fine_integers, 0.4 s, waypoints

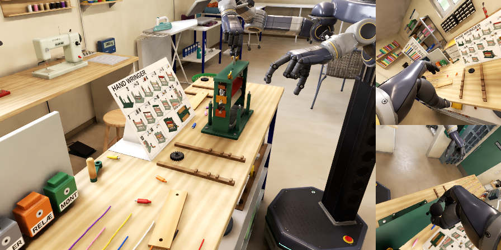R 535 -20 321, -2 -2 -100, -9 100 -1, 22, tips 14 20 124, 14 71 126, 6 45 63, -10 43 56, -22 42 50. L 490 363 316, 42 0 -91, -91 0 -42, 86, tips 15 4 124, 24 -97 125, 6 -98 126, -10 -40 66, -21 -39 59. Base. Camera 847 1120 600, -9 -88 -47, -99 11 0
53517,-1973,32136,1333,-31228,229,2247,1435,2026,12429,1419,7078,12553,648,4466,6255,-988,4276,5596,-2182,4179,5049,49046,36341,31572,-19889,19826,-4363,8624,1518,377,12413,2399,-9705,12534,634,-9788,12557,-952,-4040,6593,-2100,-3867,5909,0,0,0

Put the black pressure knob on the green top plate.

53565,-1986,31525,1276,-31257,181,666,1612,3895,11995,1705,5177,12063,648,4468,6247,-1000,4299,5590,-2146,4181,5039,49048,36216,31610,-19877,19826,-4354,8702,1512,447,12401,2313,-9686,12529,630,-9838,12566,-958,-4047,6461,-2081,-3878,5871,-32,-46,4
